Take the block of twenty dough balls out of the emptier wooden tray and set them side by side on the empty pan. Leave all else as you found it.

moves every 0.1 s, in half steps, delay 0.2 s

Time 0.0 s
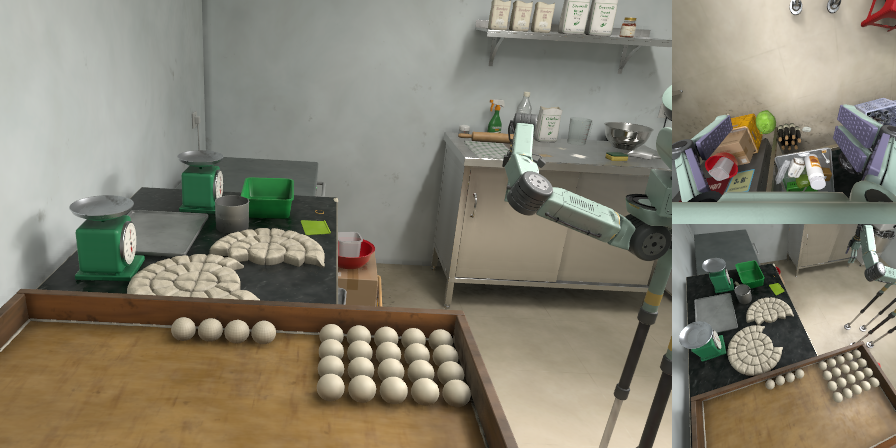C521 R656647713500600500473500404120e641617630

hold
B502500501
B507500502
B515501504
B523501506
B530501508
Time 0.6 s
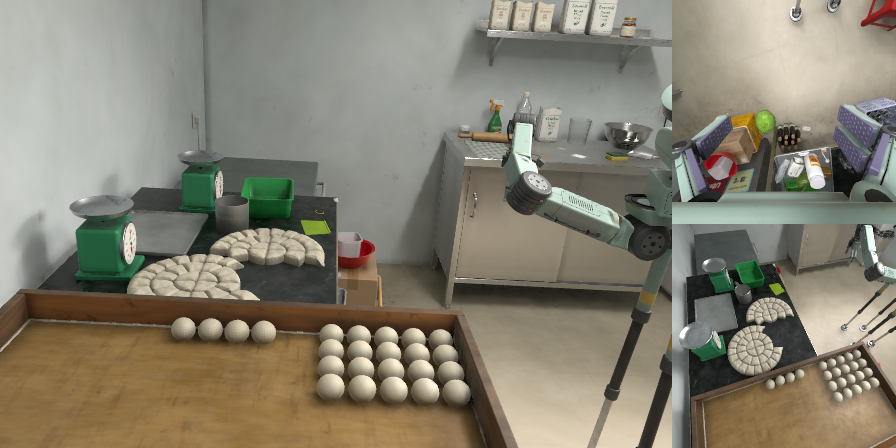C521 R653647713500600500473500404120e638617630

B537501510
B544502512
B551502514
B556503515
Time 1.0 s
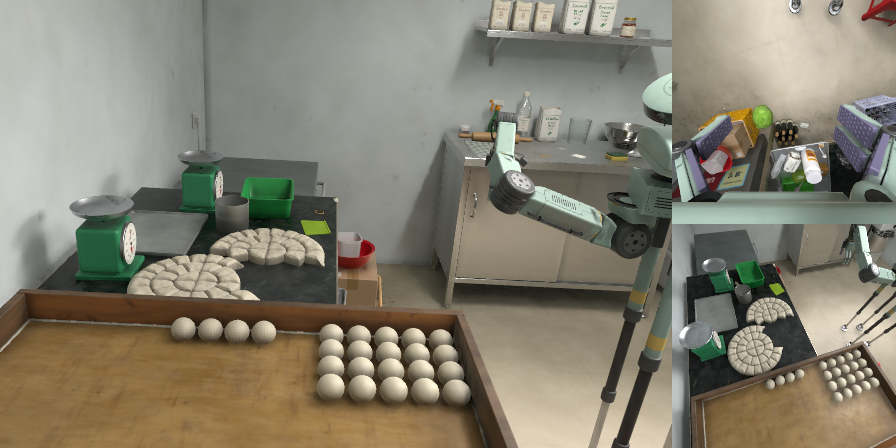C521 R636647713500600500476500403120e623617629

B559503516
B564503517
B568503519
B571503519
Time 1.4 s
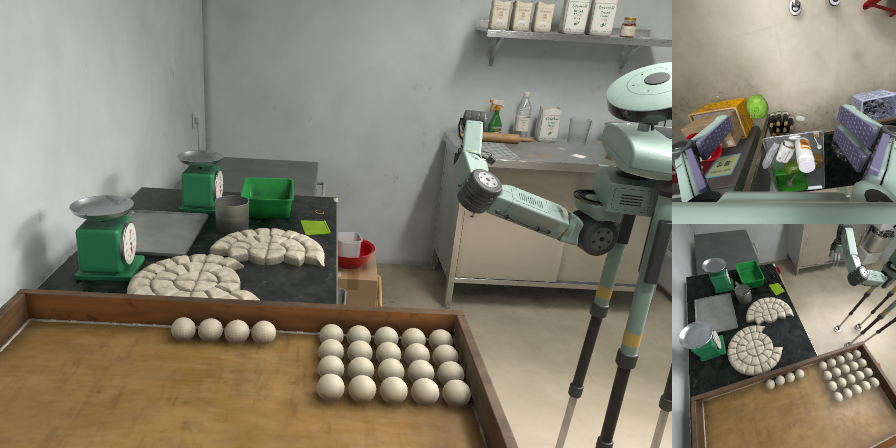C521 R607646711500600500480500402120e599617627

B573504520
B574504520
B575504521
B576504521
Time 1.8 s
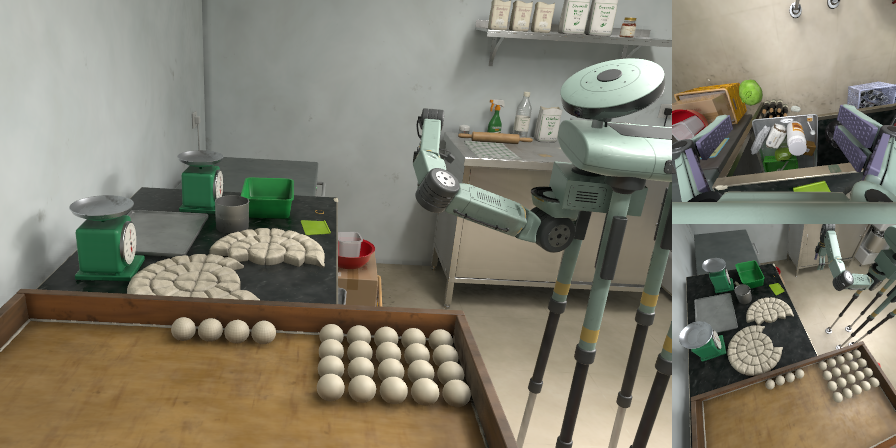C521 R572647708500600500486500401120e569617623

B575504521
B571503519
B568503518
B566503518
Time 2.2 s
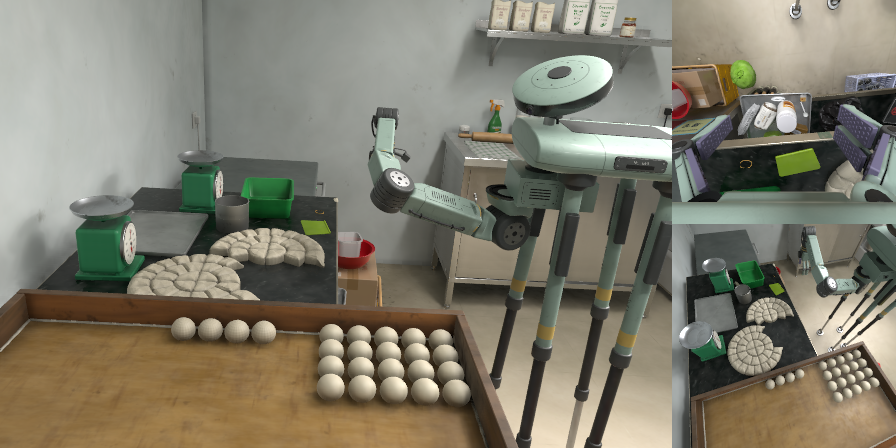C521 R537647702500600500492500400120e539618618

B562503517
B558503516
B551502514
B545502513
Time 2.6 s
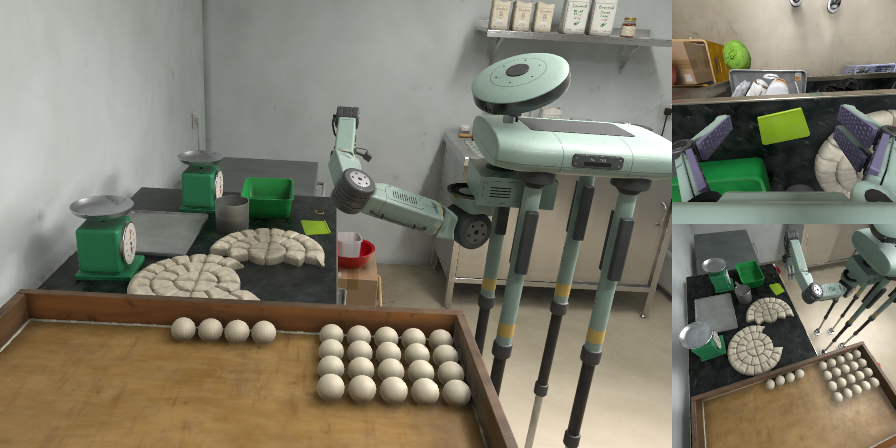C521 R507647696500600500497500400120e513618611

B539501511
B533501509
B525501506
B517501505
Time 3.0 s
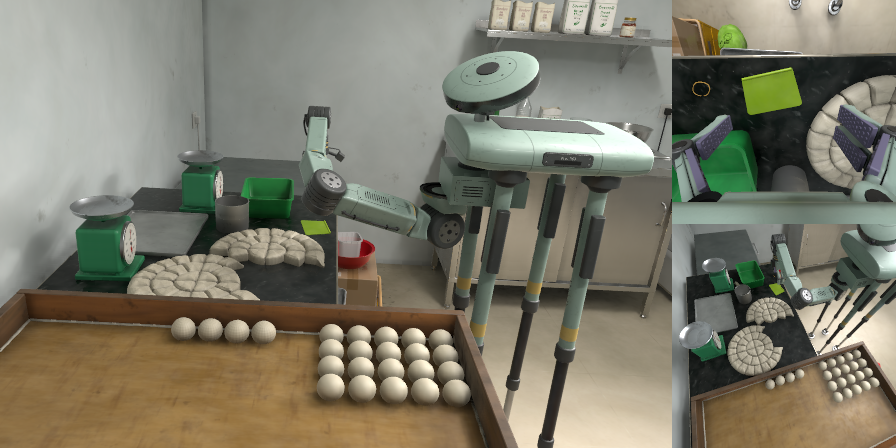C521 R488647691500600500500500400120e497618607

B509501503
hold
hold
hold
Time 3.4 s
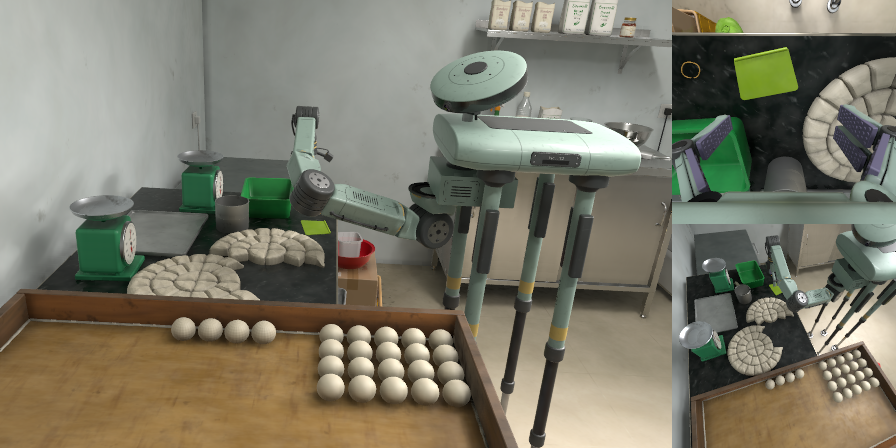C521 R483647689500600500501500400120e492618605

hold
hold
B502500500
B510500500
B522500500
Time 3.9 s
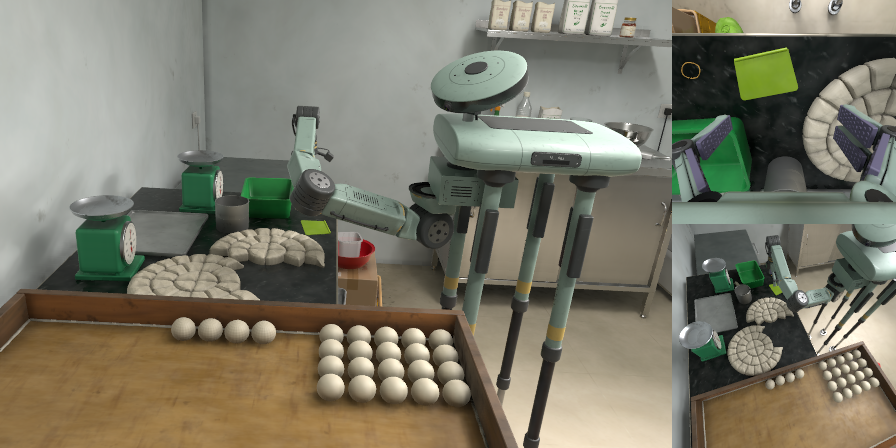C521 R483647689500600500501500400120e492617605

B536500499
B547501499
B555501499
B561501499
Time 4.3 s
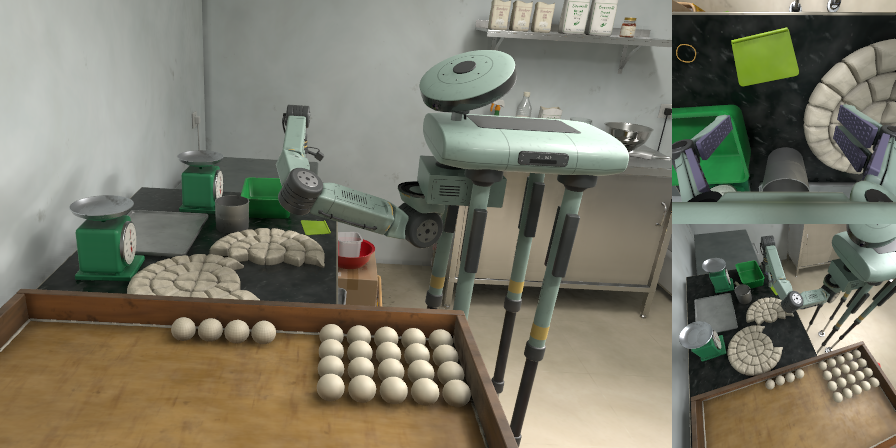C521 R470647689500600500501500400120e479617605

B566500498
B568500498
B565500499
B563501499
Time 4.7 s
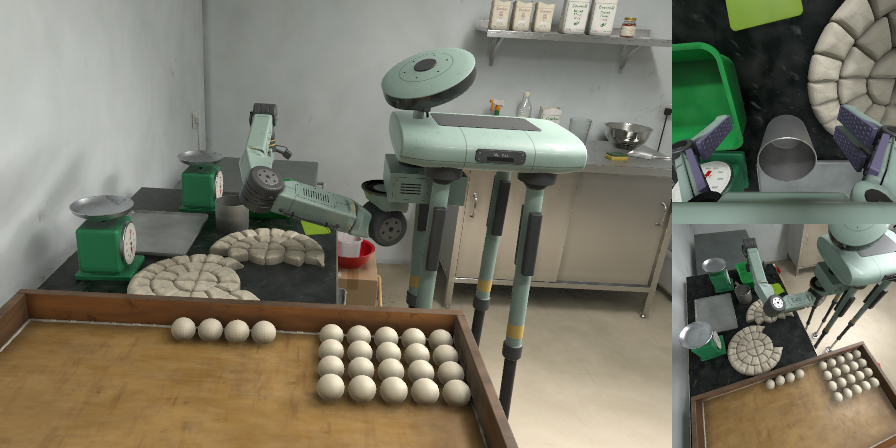C521 R443647689500600500501500400120e452617605

B557501499
B549500499
B538500499
B527500499
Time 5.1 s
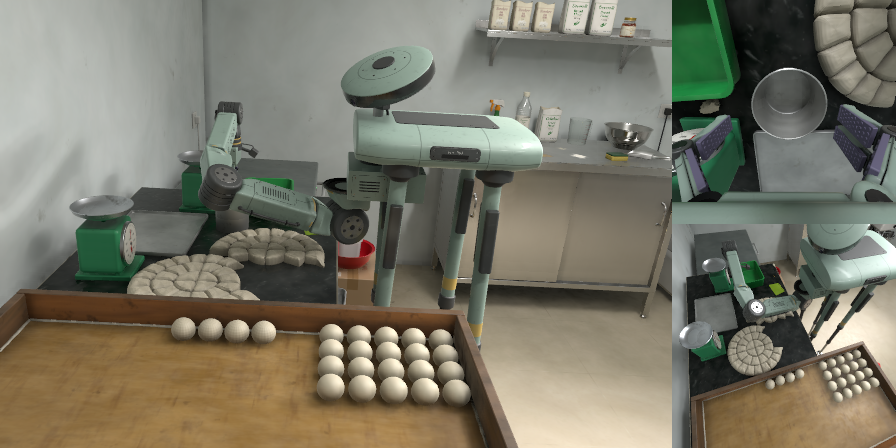C521 R420647689500600500500500400120e428618605

B514500500
hold
hold
hold
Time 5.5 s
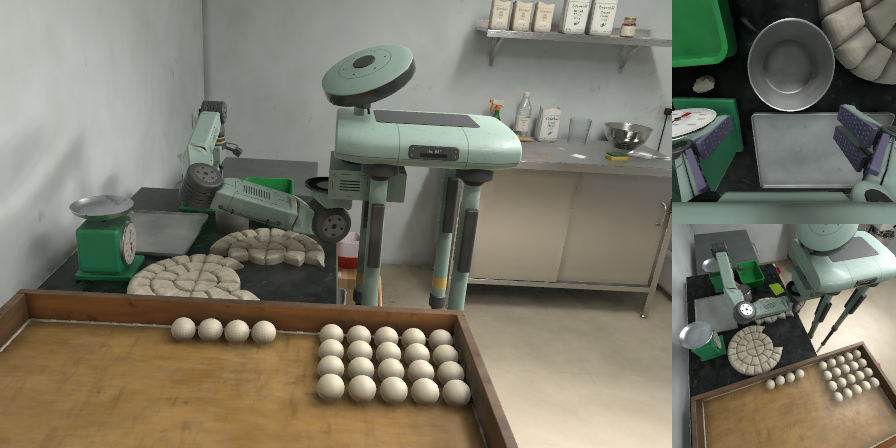C521 R412647689500600500500500400120e421618605

hold
hold
hold
R500494500
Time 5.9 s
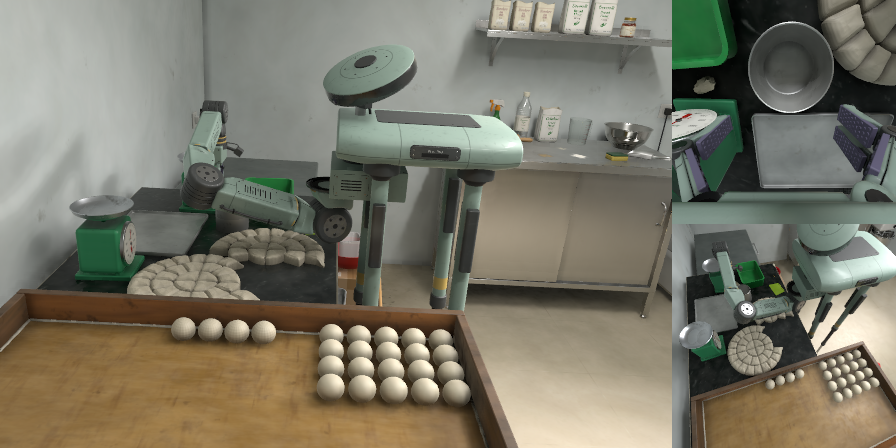C521 R413647689500600500500500400120e421617605

R494466498510496500500e518470481
R488432496520492500500e529458467
R486398486530488501500e531466458
R483382479536488500500
R485376473538488500500
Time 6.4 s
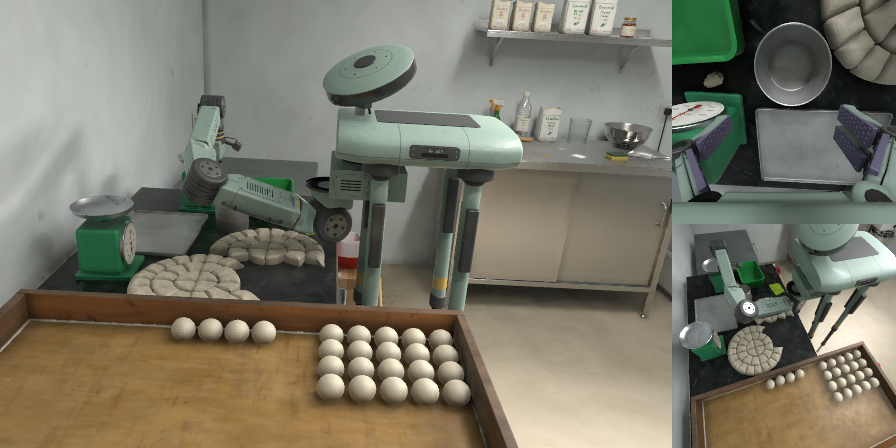C521 R411637689500600509504509401120e426611600

R492376468538490500500
R499374463538490500500
R502372456540492501500
R508374448538492500500
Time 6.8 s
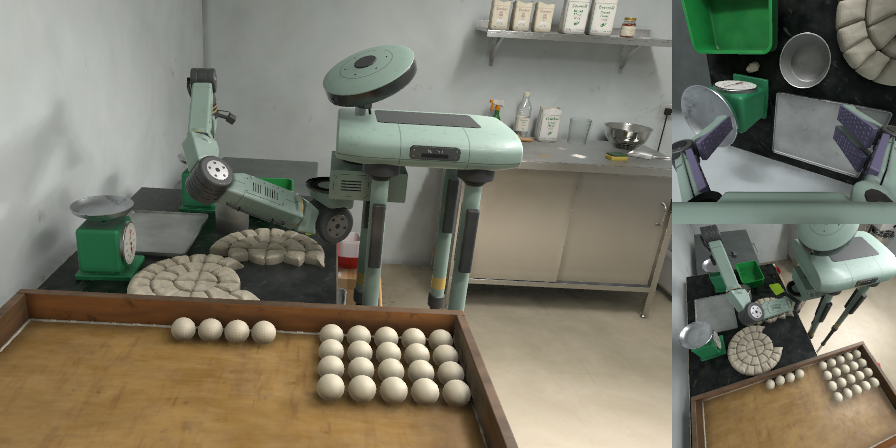C521 R409611683498593536512536407120e430609591

R514376440538494500500
R521378435538496500500
R525386430536498500500
R531394428536498500500
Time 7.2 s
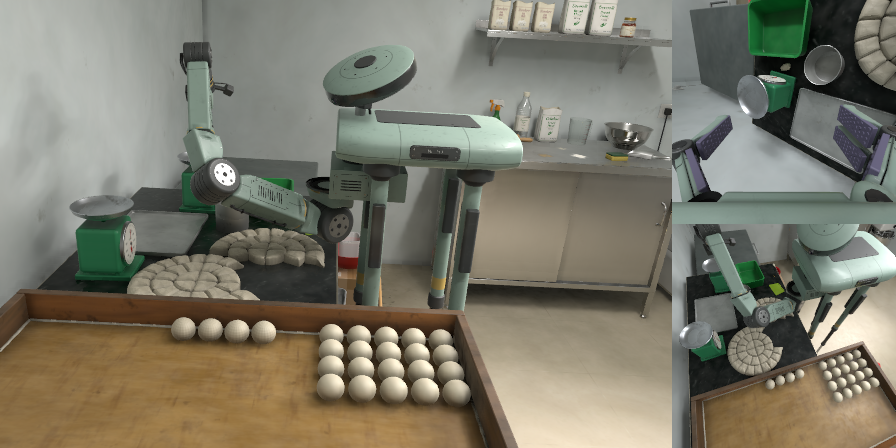C521 R411585672495580560516560422120e436608584

R538396423537500499500
R543400419537502499500
R547402418537502499500
R554404415537504499500
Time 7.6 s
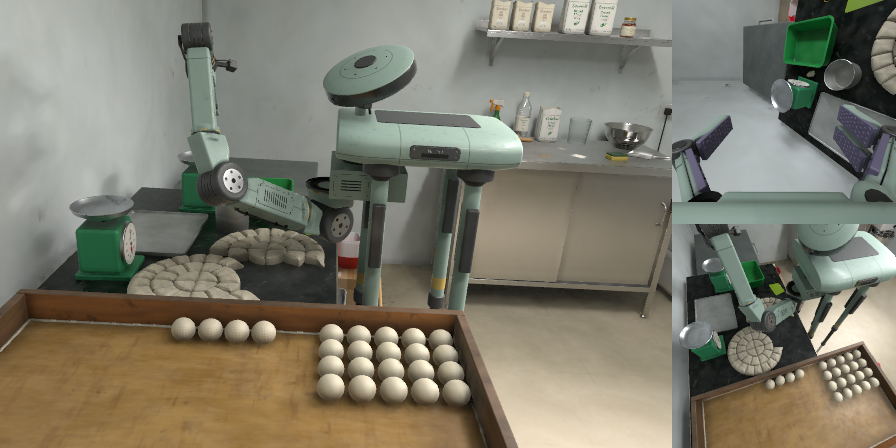C521 R418562656495562578517578440120e441607577

R558408413535506497500
R559416412534510499500
R560422407535510497500
R563432404534512496500
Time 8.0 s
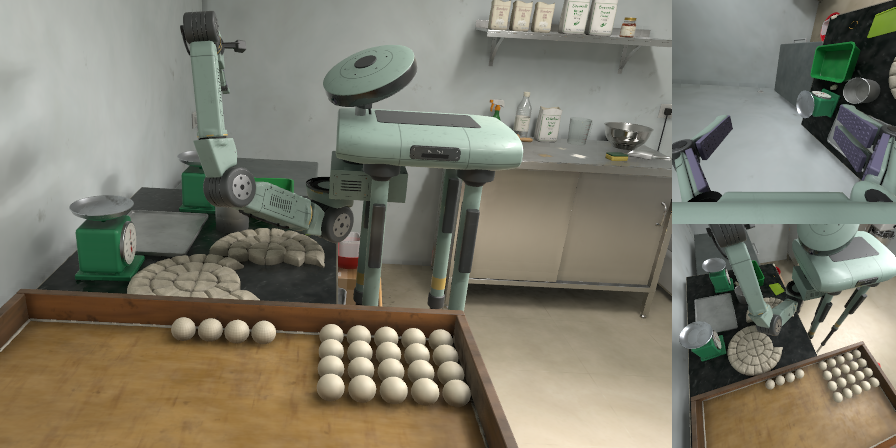C521 R429543638498540592517590461120e447606572

R565438401534514496500
R567444400532518495500
R568448398532522495500
R570456395532524492500
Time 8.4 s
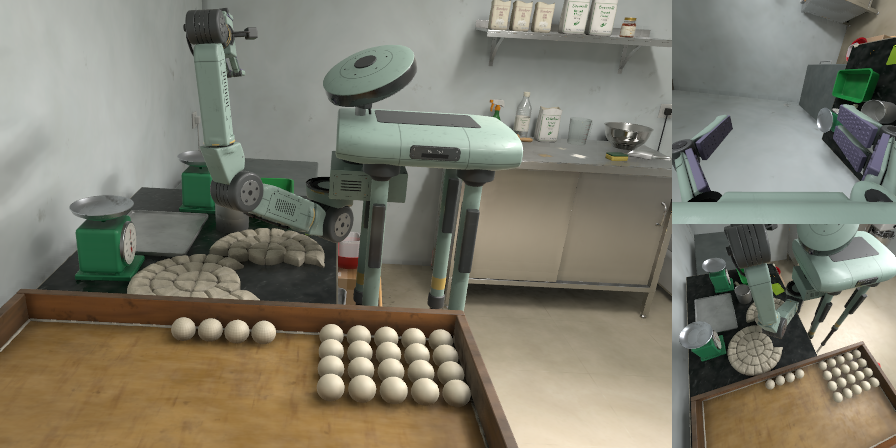C521 R442528618507517598517597482120e452607568

R570466395530526491500
R571476391527532491500
R571482388526536490500
R572490383521542489500
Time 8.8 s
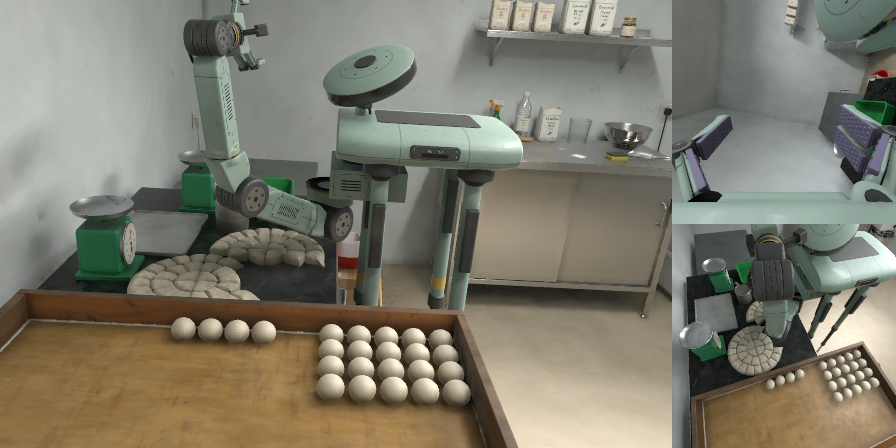C521 R457520595524494597521598500120e454608565

R571498378517546488460
R567510380513548490460
R565520383509552492460
R562532383501556496460
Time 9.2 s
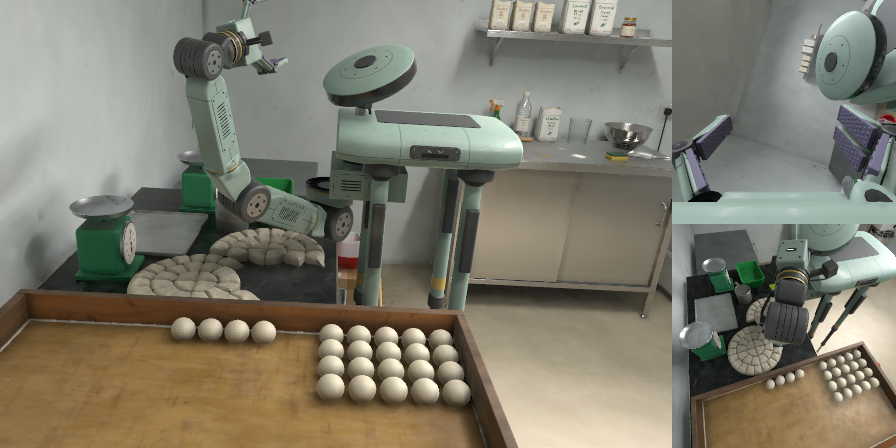C521 R471518570550478584530595507117e456609563

R558544385494556501460
R563556384491554505467
R566562391489550511500
R563570397484544518500
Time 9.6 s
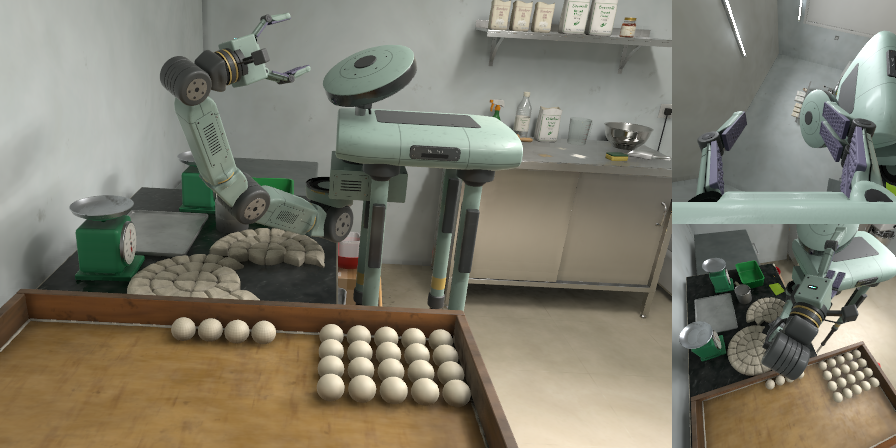C521 R484526546577477560533594495083e455610564

R562578402481540524500
R564590406481536528500
R562594412481532531500
R559600419481526534500
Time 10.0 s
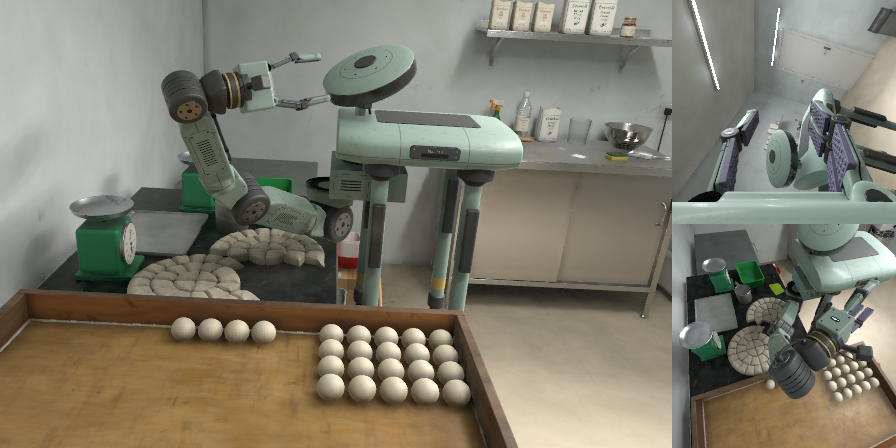C521 R498540524593493536516596477064e456610563

R554604425480522535500
R552608431480518538500
R548612433482514542500
R542614437484510543500
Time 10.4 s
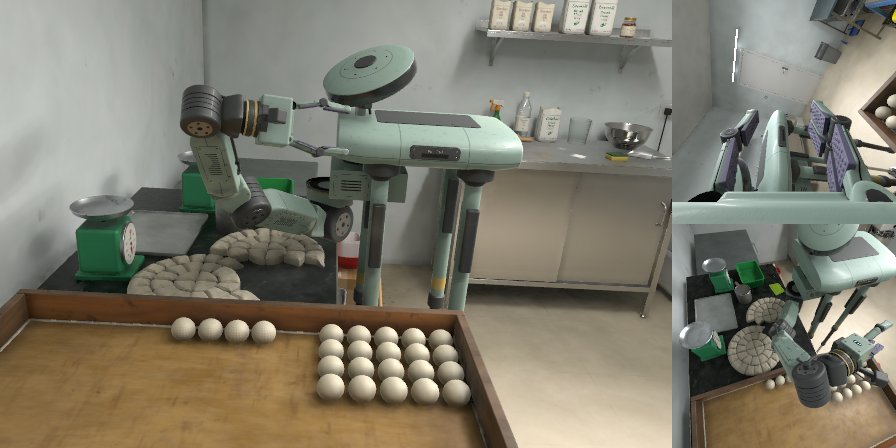C521 R510562507596519519489592464064e457612561

R538620439484506546500
R528622445484504549500
R520624452484500549500
R513632457485496552500
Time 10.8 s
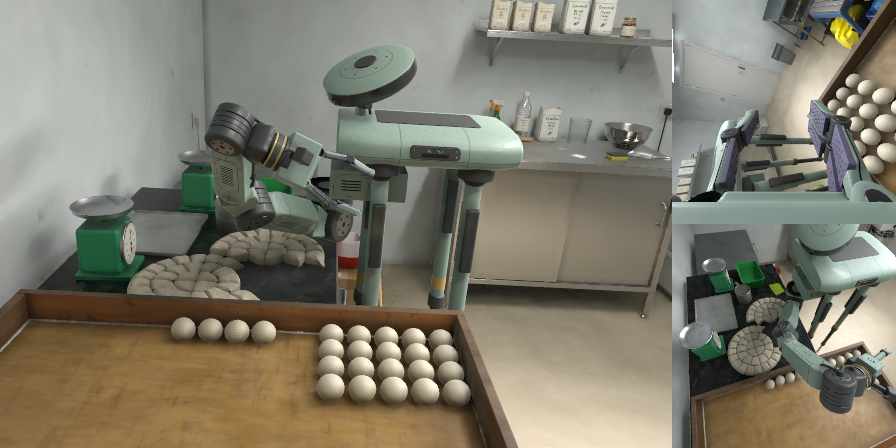C521 R518586494586549510460580456064e461612558

R505636461486494553500e516516482
R493636464488492557500
R484634469490488561500
R474624475491486559500
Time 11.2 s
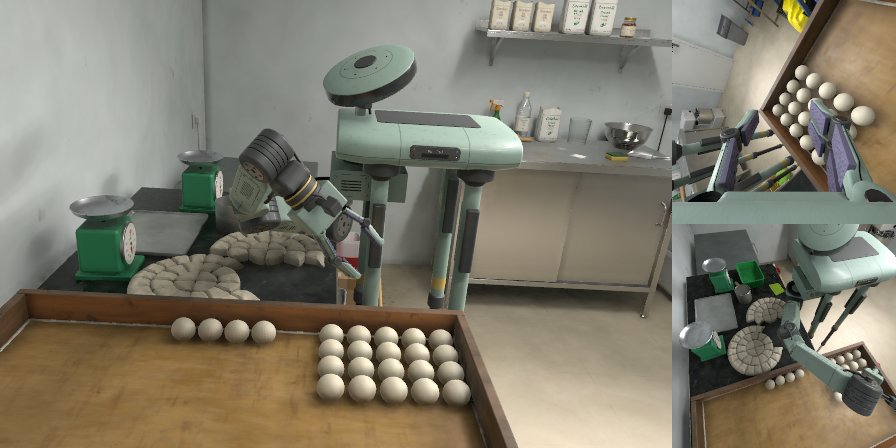C521 R520614485562578506436555447064e465615555

R469620478493482561500
R462606483495482558500
R464586487498484552500
R470560489499486540500
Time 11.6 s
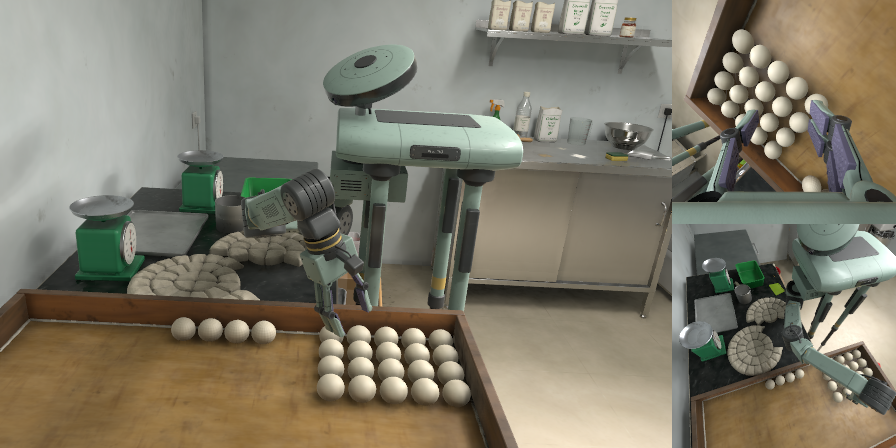C521 R515640480524597507426523437064e469617552

R477536490499490527500
R482522494498494519500
R490514497499496514500
R496506499
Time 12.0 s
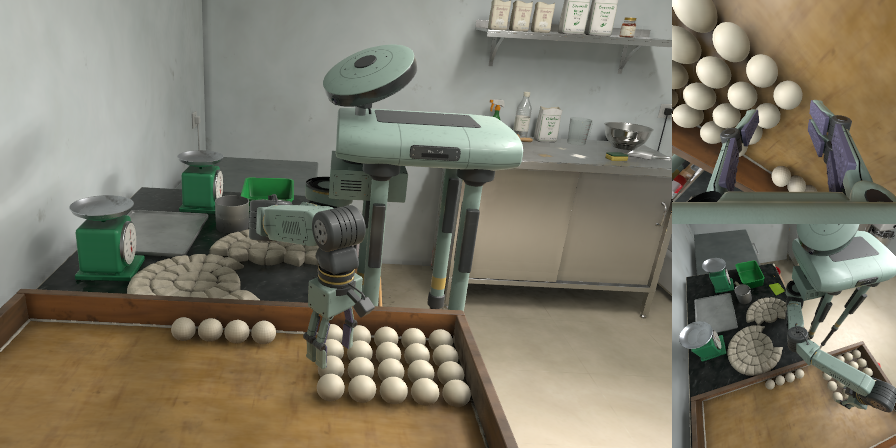C521 R509651478497600508428503430064e472617551

hold
hold
hold
R511508499
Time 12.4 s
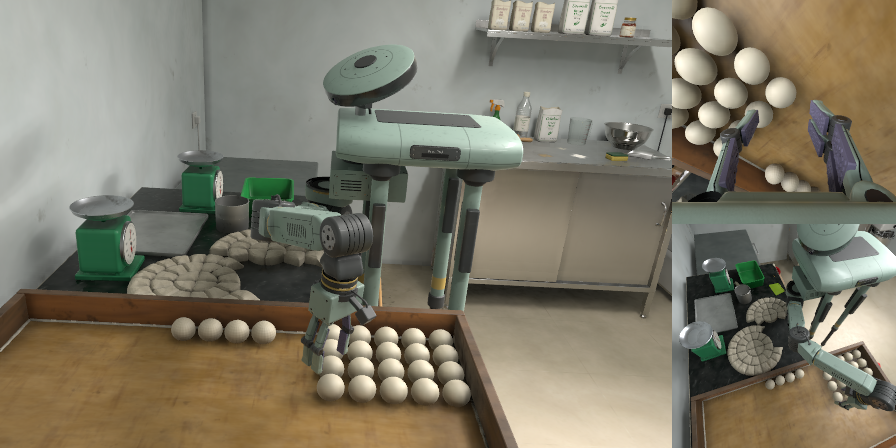C521 R508653478493599508429500429064e473617551

R521518496
R515536497e500508497
R503550500e485508503
R495558503
